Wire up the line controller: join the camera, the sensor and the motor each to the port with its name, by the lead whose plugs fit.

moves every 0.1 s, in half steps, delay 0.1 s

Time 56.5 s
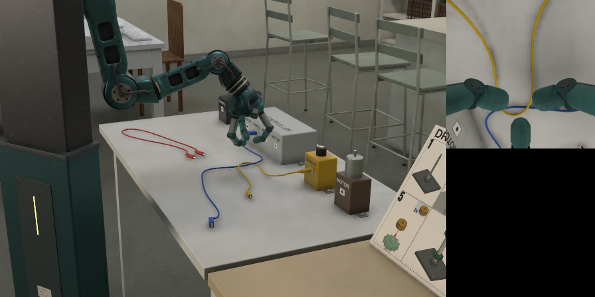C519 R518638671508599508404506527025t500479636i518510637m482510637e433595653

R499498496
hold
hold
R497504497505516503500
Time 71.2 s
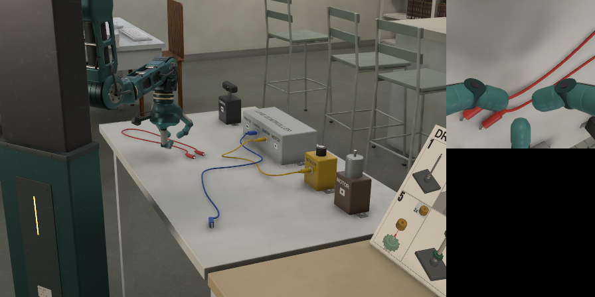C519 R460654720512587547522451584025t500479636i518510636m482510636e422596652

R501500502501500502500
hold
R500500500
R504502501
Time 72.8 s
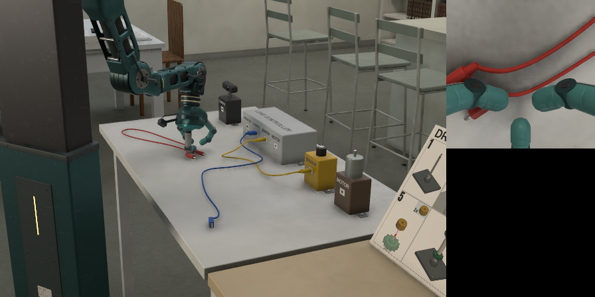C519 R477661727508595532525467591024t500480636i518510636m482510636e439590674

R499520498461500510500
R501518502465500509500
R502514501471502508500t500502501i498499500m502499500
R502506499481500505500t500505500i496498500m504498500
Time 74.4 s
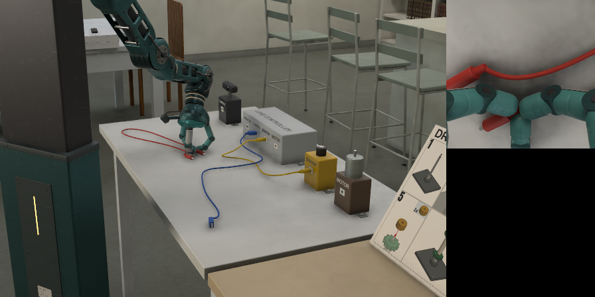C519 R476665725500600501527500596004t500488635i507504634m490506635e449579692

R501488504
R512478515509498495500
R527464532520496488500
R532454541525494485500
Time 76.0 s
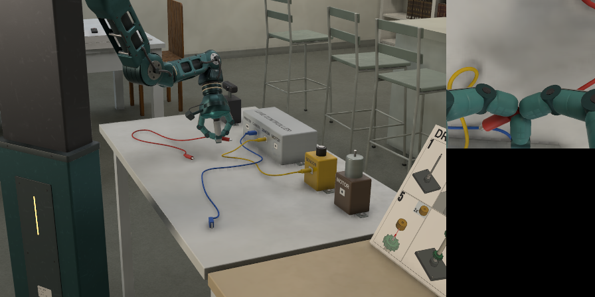C519 R498653718507598516476486596004t500488635i507504634m490506635e445588676

R574486412483434492500t500504498m506496496
R583492424481434491500t500504498
R590498441483440490500
R579504470488458493500i498499499m505497497
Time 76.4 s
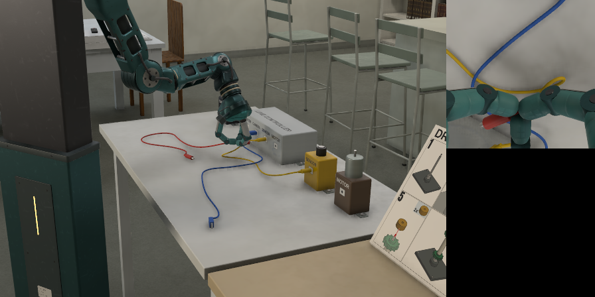C519 R514651701507600507434499575003t500489635i506504634m491505635e447589669

R559508496493480496500t500503499m504498498
R531508508497494497500i499499500
hold
Rt500502499i500500501m503498498
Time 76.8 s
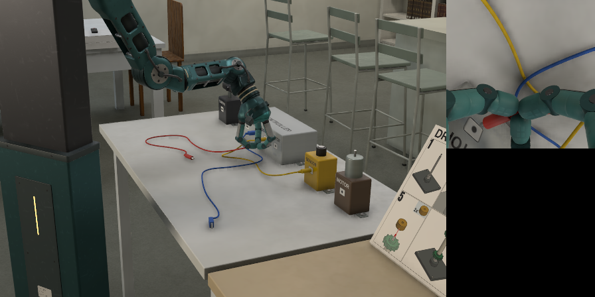C519 R525653699508600503424504565003t500489636i506504634m491505636e452587671

R498498501
R501500502501500498500i501501500m502499499
R508504506503498495500t500501499i501501500
R515508508504498491500t500501500i501501501
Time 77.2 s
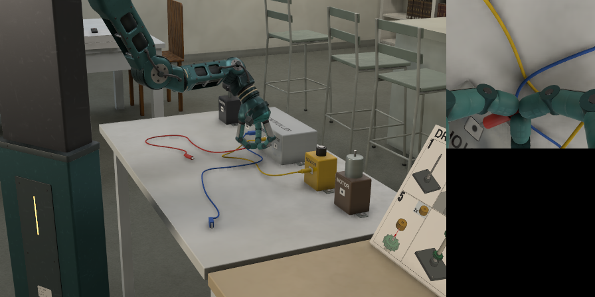C519 R525652699510599504424505565004t500489636i507504635m490505636e452587671

R515508510m501499499
R509508512
R507506511
R506506509i501500500
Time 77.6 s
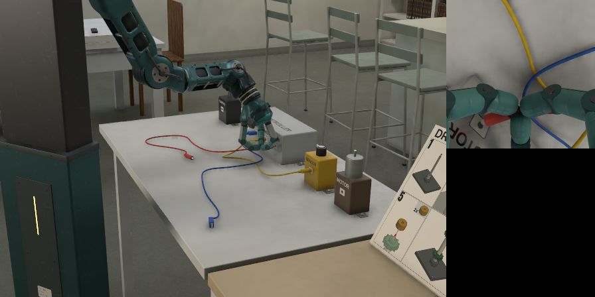C519 R528654702513599505424506565005t500488637i508504636m490506637e454586673

R508504506
R510500506
R517496508
R522496511m501499500
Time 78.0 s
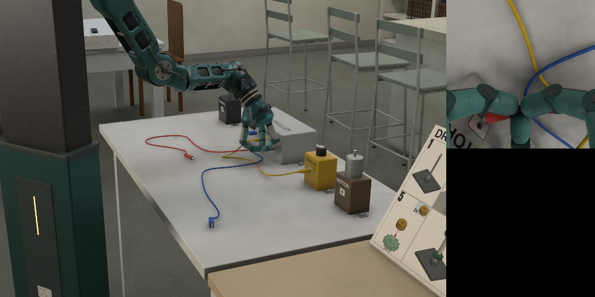C519 R528655702513599505424506565005t500489636i508505636m491505636e455585674

R528496513
R533496516
R538496517
R540498518i499500500m502499500
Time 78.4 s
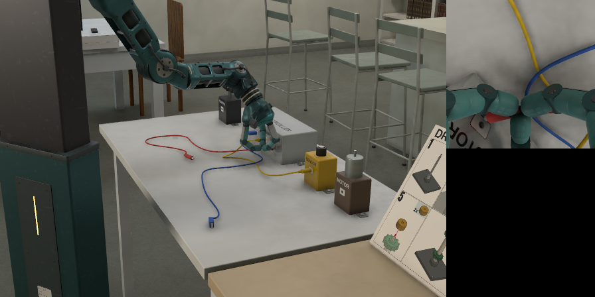C519 R529654702512599504424506565004t500489636i508505636m491505636e457583675

Rt500502499i499499499m502499499
R541498520t500503499i498499499m503498499
hold
Rt500504499i497498498m504498498
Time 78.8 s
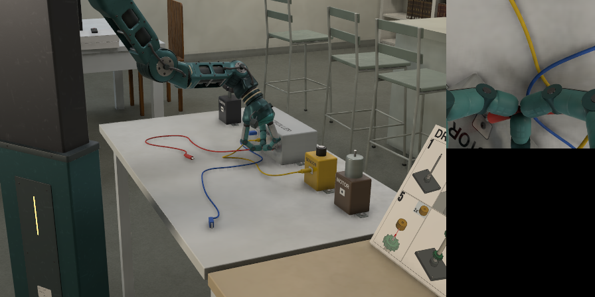C519 R529655702512599504424506565004t500488636i508505635m491505635e458583675

R537498521i496498498m505497498
R528498519
R518498514
R509500510
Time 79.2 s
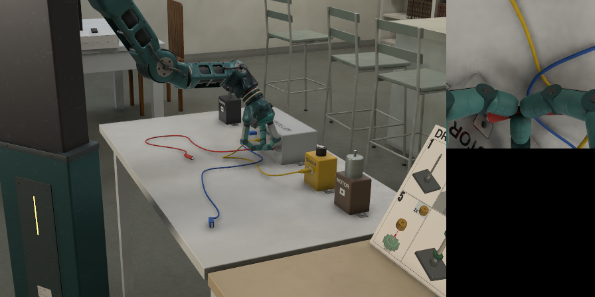C519 R529654702512599504424507565004t500488636i507504635m491505635e457584675

R499502504503500497500
R494502500504500493500t500503499i498499499m503498498
R488504495507502486500i499499499m502499498
R487504491510504477500t500502499m502499498
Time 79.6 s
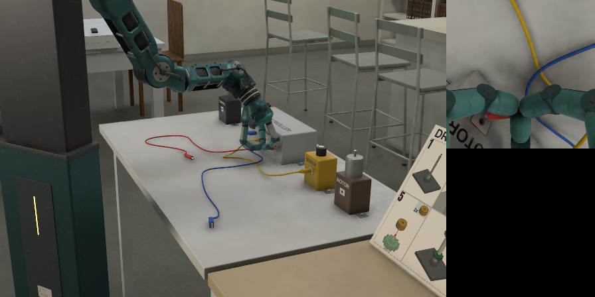C519 R528654702516599507424508565003t500489636i507504636m491505636e453586672

R489502489513504472500i500500499m502499499
R494500491509504481500i501500500
Rt500501500
Rm501499499
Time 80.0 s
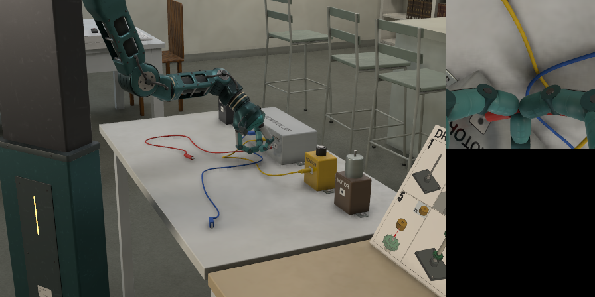C519 R527654701532594513428515568004t500489636i507504635m491505637e444591666

hold
Ri501500501
hold
R498500499
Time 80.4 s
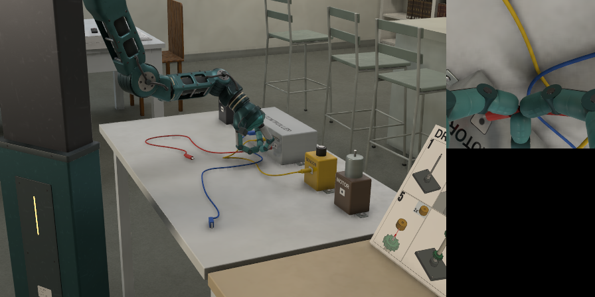C519 R527655701531594513428515568005t500489637i508505636m490506637e444591666

R498500499
hold
Rm501499499
hold
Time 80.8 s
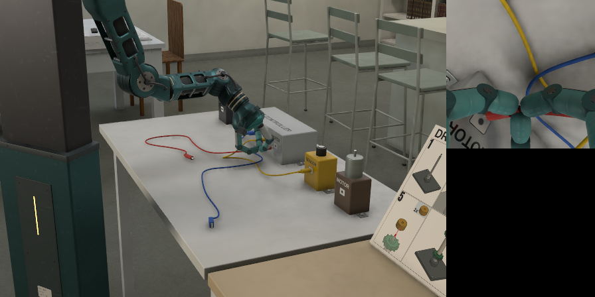C519 R527655701531594513428515568005t500489637i508505636m490506637e443591666

hold
R500496500500496500500
R502494501500494500500
R502494501
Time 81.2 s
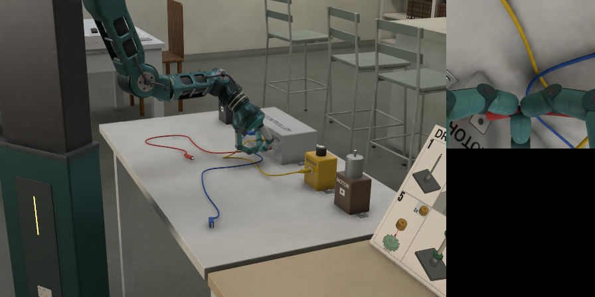C519 R527654701531594513427515567005t500489637i508505636m490506637e443591666

R502496501500498500500
hold
hold
hold
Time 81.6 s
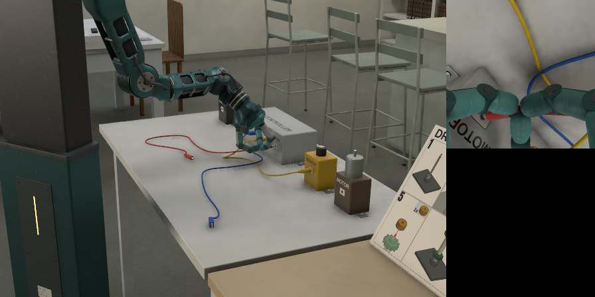C519 R527654701531594514426514566005t500489637i508505636m490506637e443591666

R501502504
R504504507
R506504509
R508502506
R507502504
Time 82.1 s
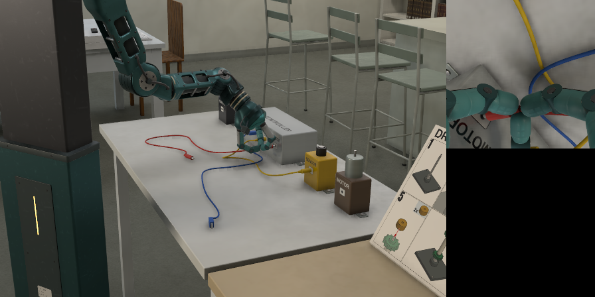C519 R528654703531594514426515566005t500489637i508505636m490506637e445590667

R509500502
R507498502
hold
hold
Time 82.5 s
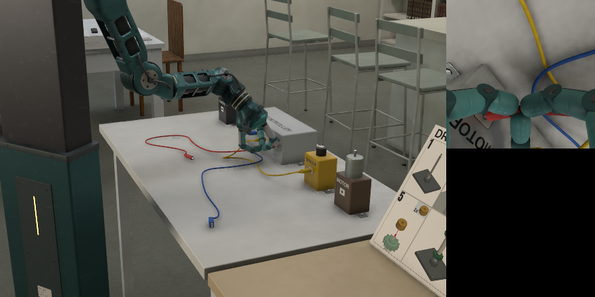C519 R529654703531594514426515566005t500489637i508505636m490506637e446590668

R510500506
R515500508
R520498511
R522496513
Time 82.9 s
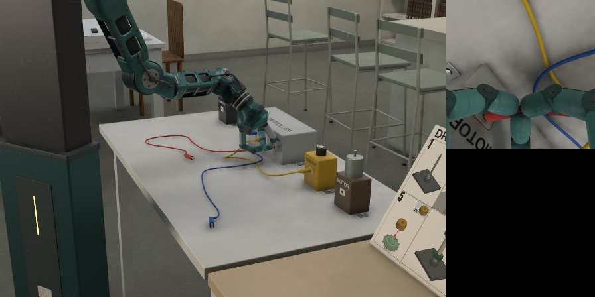C519 R530655703530594513426514566005t500489637i508505636m490506637e447590668

R525496514
R524498512
R522496513501498498500
R522496513
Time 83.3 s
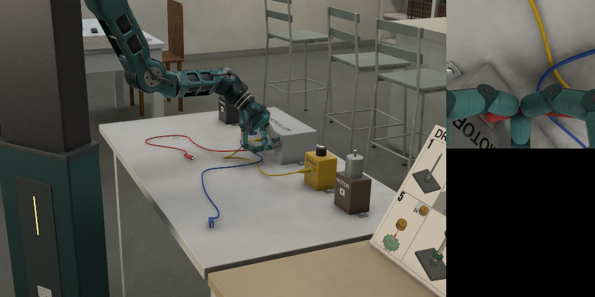C519 R531655703530594513426515566005t500489636i508505636m490506636e449589670

hold
hold
R509496510
R498496507m502499500
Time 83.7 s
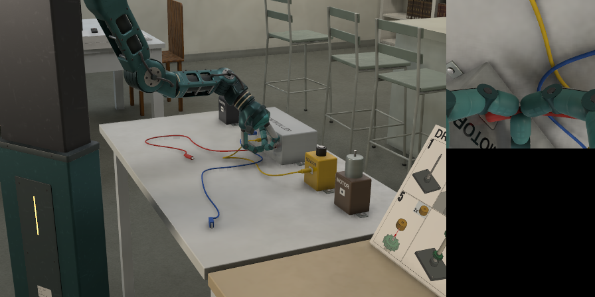C519 R531654703531594514426515565005t500489636i508505636m490506636e448589669

R495496503
R495498503
Rt500499499i502501500m500500499
Rt500496499i505503500m496502499
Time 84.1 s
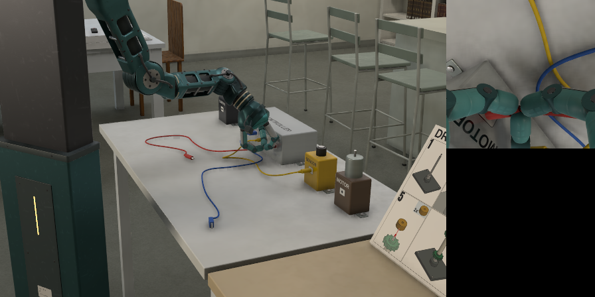C519 R530654704531594514426515565005t500488637i508505636m490506637e446590668

Rt500494499i507504500m494504499
Rt500494500i506504501
Rt500496500
R499500498t500499500
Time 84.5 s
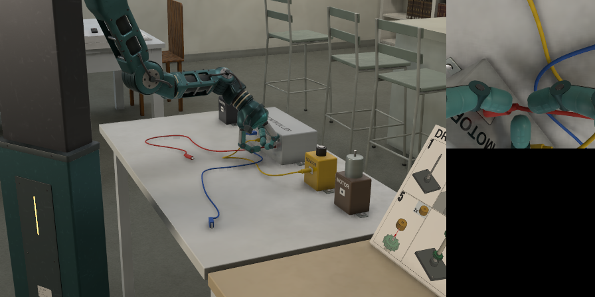C519 R530654704531594514426515565019t500481637i515509636m485509636e446590669

hold
R498498499
R496490499
R491480498m499500500
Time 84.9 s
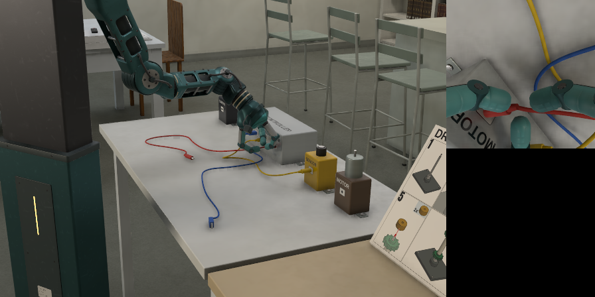C519 R529653704531594514426515565020t500481636i516509637m484509636e446590668

R489464497
R486446493t500498500i502501500m498501500
R476434488
R469432486t500498500i502501500
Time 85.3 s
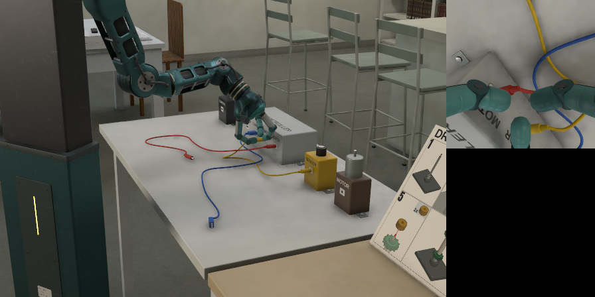C519 R526643702531594514426515565023t500480637i517510637m483510636e442592666

R477456490
hold
hold
hold
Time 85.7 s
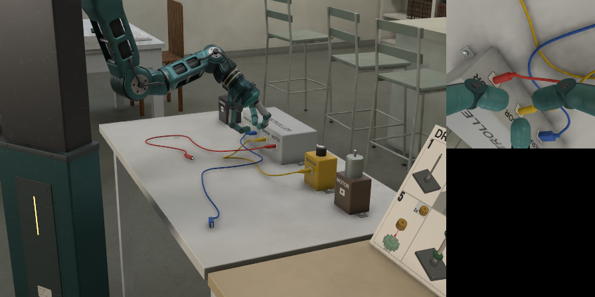C519 R523637701531594514426515565025t500479637i518510637m482510636e440592664

R502500499
hold
B499500504
B498500515
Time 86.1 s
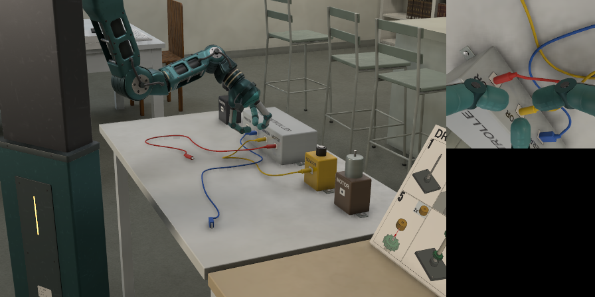C519 R523637701531594514426515565025t500479637i518510637m482510636e440592664

B496500533
R499500502 B494500550
B491500563
B490499570
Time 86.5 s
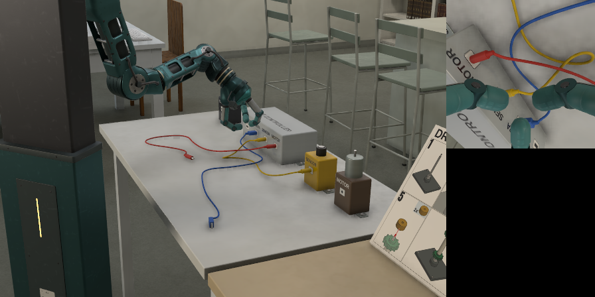C519 R513638713529594518418515555025t500479637i518510637m482510636e434592665

B490499573
B491499570
R500500500 B492499562
B493500550
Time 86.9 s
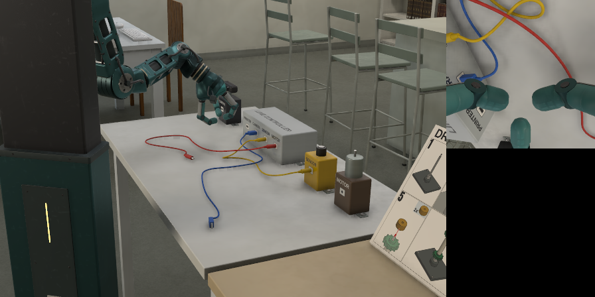C519 R493637728525594523409515538025t500479637i518510637m482510636e426592666

B495500534
R502500499 B497500516
hold
R504500499
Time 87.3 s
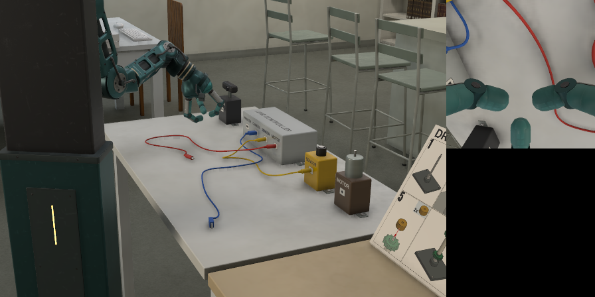C519 R486637731524594525406515532025t500479637i518510637m482510636e423592665

hold
hold
hold
hold
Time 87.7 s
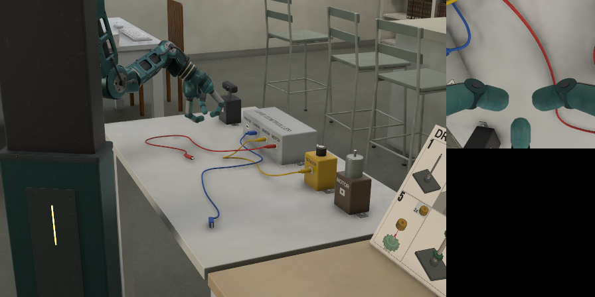C519 R487637731523594525406515532025t500479637i518510637m482510636e423592665

R488504493506514507500
R475510486512528515500
R463516477518540522500
R455518473521550525500
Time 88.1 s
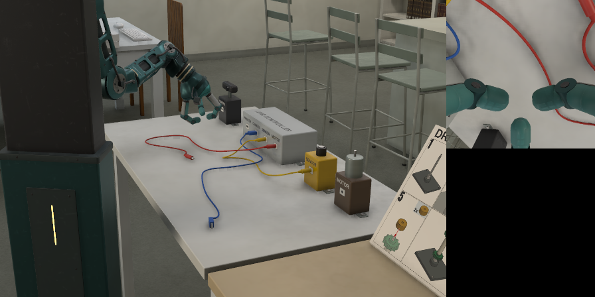C519 R483639729520594528411506545025t500479637i518510637m482510636e423593665

R450520470522554527500
R449518472522556529500
R449520470520556530500
R447520471520556530500
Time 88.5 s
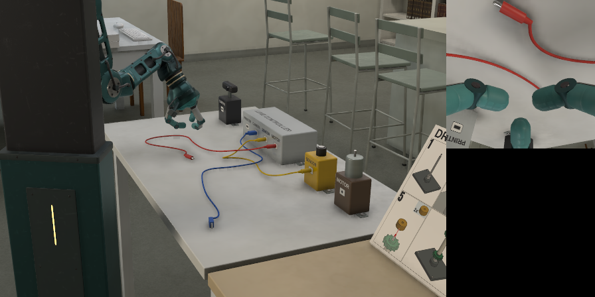C519 R473643724515592536436481575025t500479637i518510637m482510636e420594660

R447520471520554530500
R447520471519556530500
R449520470516556529500
R449516470516556529500
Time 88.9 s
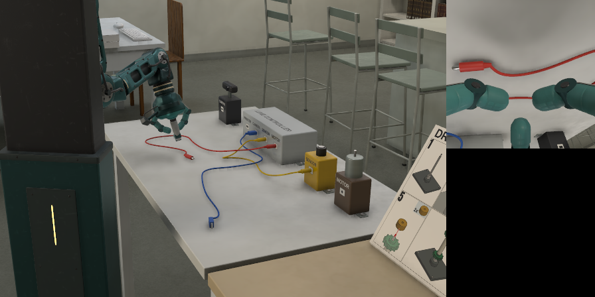C519 R460647717512589544482458589025t500479637i518510637m482510636e415595651

R453514471514554529500
R460518474510550528500
R473526483505534519500
R485534492503516510500
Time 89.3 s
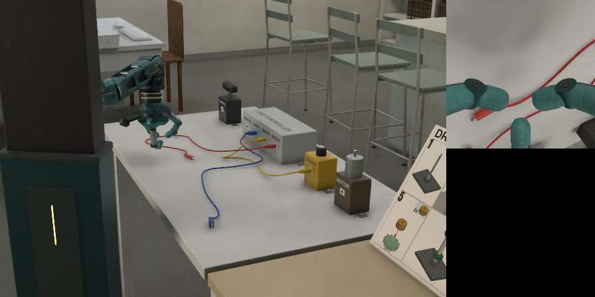C519 R452650712512587547518452586025t500479637i518510637m482510636e412596646

R493524498
hold
hold
hold
hold
